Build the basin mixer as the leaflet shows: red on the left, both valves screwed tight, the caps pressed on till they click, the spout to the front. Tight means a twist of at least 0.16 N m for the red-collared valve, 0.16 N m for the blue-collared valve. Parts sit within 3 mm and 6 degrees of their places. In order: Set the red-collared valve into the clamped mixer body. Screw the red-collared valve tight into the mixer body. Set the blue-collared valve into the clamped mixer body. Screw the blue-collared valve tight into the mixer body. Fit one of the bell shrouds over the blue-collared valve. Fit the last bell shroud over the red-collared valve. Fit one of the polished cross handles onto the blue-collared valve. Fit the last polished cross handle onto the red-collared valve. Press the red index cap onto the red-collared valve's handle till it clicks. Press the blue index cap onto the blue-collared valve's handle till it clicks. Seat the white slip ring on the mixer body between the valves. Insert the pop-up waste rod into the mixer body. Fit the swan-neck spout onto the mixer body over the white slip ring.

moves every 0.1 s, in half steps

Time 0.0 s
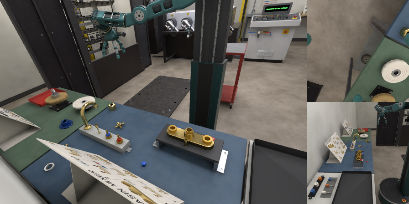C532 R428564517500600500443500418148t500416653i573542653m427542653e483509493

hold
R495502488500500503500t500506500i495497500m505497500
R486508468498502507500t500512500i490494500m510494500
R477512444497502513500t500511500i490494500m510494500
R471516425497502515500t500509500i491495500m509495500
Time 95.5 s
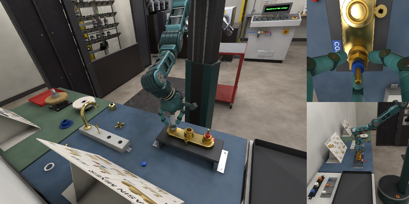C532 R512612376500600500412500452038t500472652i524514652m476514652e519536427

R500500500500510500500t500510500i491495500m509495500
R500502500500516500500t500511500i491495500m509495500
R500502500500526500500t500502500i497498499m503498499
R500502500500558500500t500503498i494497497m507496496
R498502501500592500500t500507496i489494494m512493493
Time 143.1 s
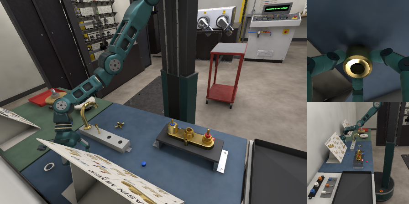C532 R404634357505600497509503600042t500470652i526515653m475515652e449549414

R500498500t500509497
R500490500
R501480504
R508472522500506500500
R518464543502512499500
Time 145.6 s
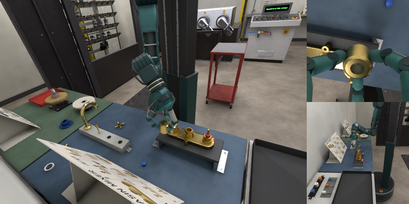C532 R506599363505600501435502576042t500470652i525515653m475515652e494571435

R605480485499486498500
R605478485499488498500
R604476484500492497500
R602478482500496497500
R598478483
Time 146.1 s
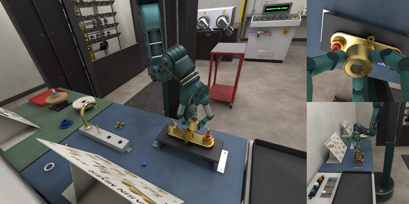C532 R533593359505600501429503570042t500470652i525515653m475515652e502569427

R591480484502502499500
R565494490502504499500
R529512497
R503518500
hold
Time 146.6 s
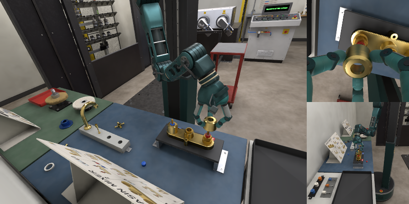C532 R545594357505600502430502572042t500470652i525515653m475515652e507567422

hold
hold
R502500499498500501500
R503502500498500507500
R503504500496500511500
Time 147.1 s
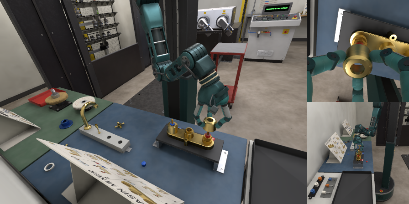C532 R545594357502600501430501572042t500470652i525515653m475515652e507567423

R501506502496500508500
R500512500
R498526501
R498542501
R500550500
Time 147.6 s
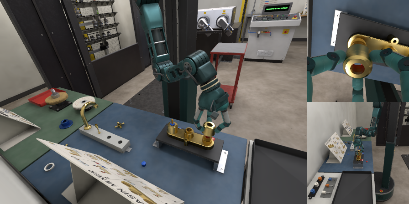C532 R544602357500600500430500572042t500470652i525515653m475515652e507568425

R500550500
R500548500
R498548501
R500534500i489492495m510495496
R500520500
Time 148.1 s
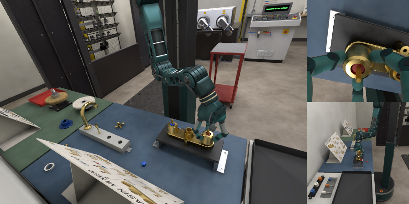C532 R544612357500600500430500572042t500471652i525515652m475515652e506569428

hold
hold
hold
R502498499
R500484500
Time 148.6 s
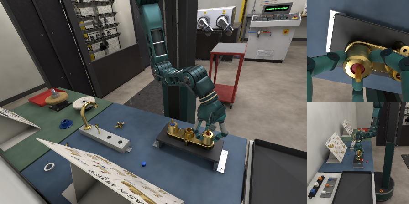C532 R544612357500600500430500572042t500471652i525515652m475515652e506569428

R502460499
R500436500
R500426500
R500428503
R500446500
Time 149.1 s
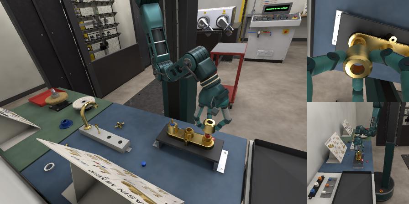C532 R545595357500600499430501572042t500471652i525515652m475515652e508568424

R500466500
R500488500
R500500500
R500506500
Ri489492496m510495497
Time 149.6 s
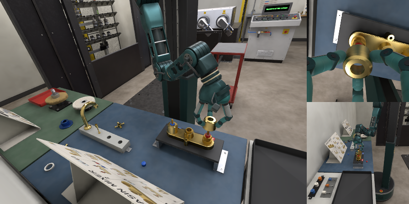C532 R545594357500600500430500572042t500471652i525515652m475515652e508567423

Ri489492496m510495497
Ri489492496m510495497
Ri489492496m511495497
R498504501500500494500i489492496m511495497
R496508501499500490500t500509497i489492496m511495497
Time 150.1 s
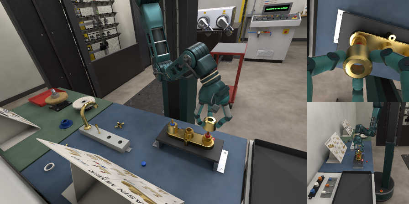C532 R545594357502600500430502572042t500471652i525515652m475515652e508567423

R494510502501500492500i489492495m511495496
R497512503i489492495m511495496
R500528500499500498500i489492495m511495496
R502542499i489492495m511495496
R500550500i489492495m511495496
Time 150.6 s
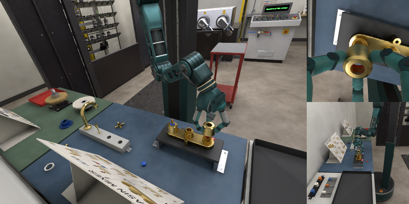C532 R544602357505600499430504571042t500471652i525515652m475515653e506569426

R500550500i489492495m511495496
R498550501i489492496m511495496
R498546501i489492496m511495496
R498534501i489492496m511495496
R500520500i489492495m511495496
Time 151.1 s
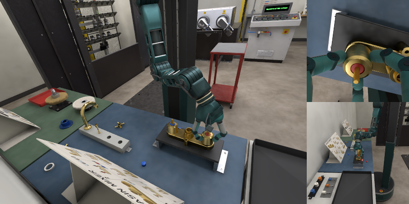C532 R544613357505600500430504571042t500471652i525515652m475515652e504570430

Ri489492495m511495496
R500502500i489492495m510495496
Ri489492496m510495497
Ri489492496m510495497
Rt500507498i492494497m508497498
R500500500t500502499i497498499m503499499
Rt500499500i501500500m499500500
R500498500t500499500
R500496500t500498500i501501500m499501500
R500484500t500498500i502501500m498501500
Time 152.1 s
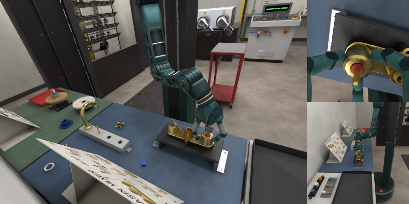C532 R544613357505600499430504571046t500468653i527516653m473515653e504570430

R498468501t500495500i505503500m495503500
R485450507501508502500t500490500i509505500m490506500
R469440516501516502500t500486500i512507500m488507500
R443448529501520502500
R421464540501522502500
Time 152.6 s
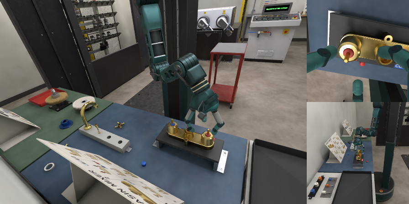C532 R538601360505600499437504578073t500454653i538522653m462522653e503570431

R408482549503522500500
R406494550504522502500
R406502550503522503500
R405506548503524503500
R406510547503524503500
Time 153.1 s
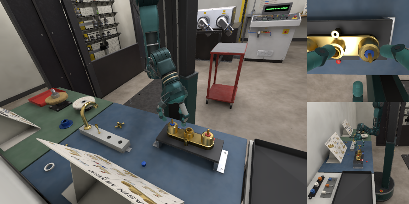C532 R513599373504600499455502589077t500453653i540523653m460523652e496573447

R408512549501522502500
R405516548500522503500
R406516547501524504500
R406518547503524503500
R406522547503522503500
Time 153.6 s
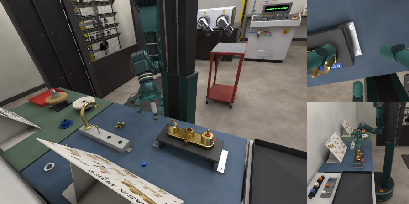C532 R488602386503600499475501597077t500453653i540523653m460523652e498572461

R408524546501522504500
R408524546501522504500
R408526549501524502500
R408528549501524502500
R408530546501522504500
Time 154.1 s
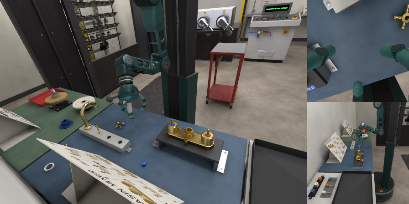C532 R464609399503600499496501600077t500453653i540523653m460523652e506572462

R408534543501522504500
R409538545503524503500
R415544542503522503500
R427552535501520504500
R447558527500518503500
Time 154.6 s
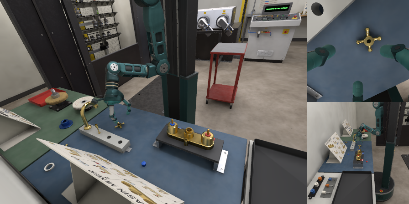C532 R442620410501600499517501599077t500453653i540523653m460523652e504572455

R470550514501512502500
R490534503
R499518498
hold
hold
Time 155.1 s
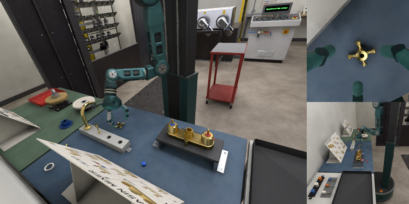C532 R438628412500600500522500598077t500453653i540523653m460523652e503573454

hold
R500512500t500503500i498499500m502499500
R500526500t500509500i493496500m507496500
R500538500t500512500i490494500m510494500
R498542501t500512500i490494500m510494500
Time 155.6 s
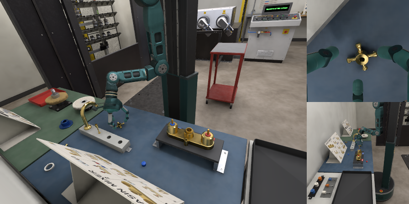C532 R438633412500600500522500598064t500460653i535520653m465520653e503573454

R498536501t500512500i489494500m511494500
R500524500t500512500i489494500m511494500
R500512500t500512500i489494500m511494500
Rt500513500i489494500m511494500
Rt500513500i489494500m511494500
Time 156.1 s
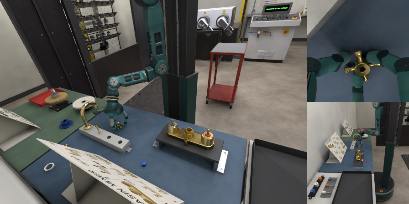C532 R438638412500600500522500598027t500479653i520511653m480511653e502573454

Rt500506499i494496499m506496499
Rt500500498i496497497m505497497
Rt500501497i492495494m508495494
Rt500503497i489494493m511494493
hold
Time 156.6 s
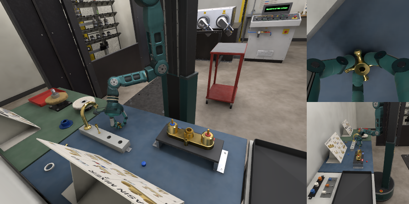C532 R438638412500600500522500598019t500487650i518510652m483510652e502573454

hold
R500498500
R500490500
R500480500
R500472500
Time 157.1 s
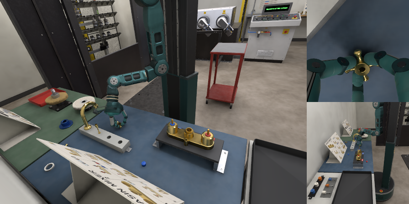C532 R438636412500600500522500598018t500488649i517510652m483510652e503573454

R499468498
R500478500
hold
hold
R500500500
B499500500
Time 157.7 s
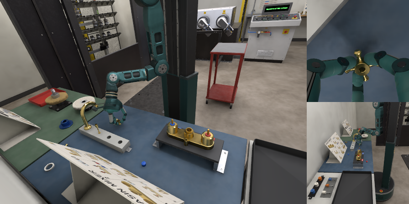C532 R438632412500600500522500598018t500488649i517510652m483510652e503573454

B490500501
B476500504
B462500505
B456500505
B459500505
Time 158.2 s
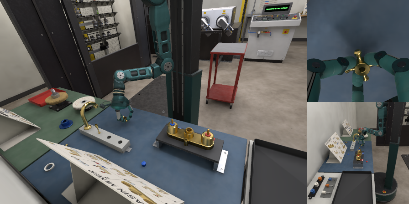C532 R449632420500600500520500598018t500488649i517510652m483510652e513573463

B472500504
hold
hold
hold
hold
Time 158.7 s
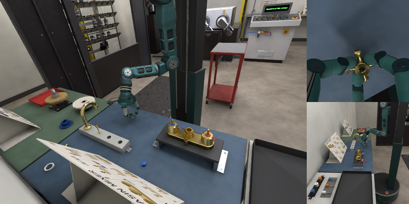C532 R454632424500600500520500598018t500488649i517510652m483510652e519573468

hold
hold
hold
hold
hold
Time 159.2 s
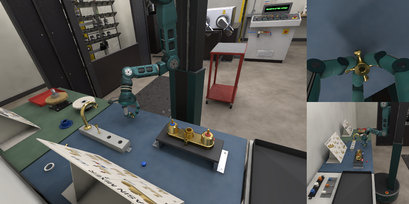C532 R455632425500600500520500598018t500488649i517510652m483510652e519573468

hold
R504484499500498500500
R510466497500496500500
R524446482500490500500
R539434465500486500500
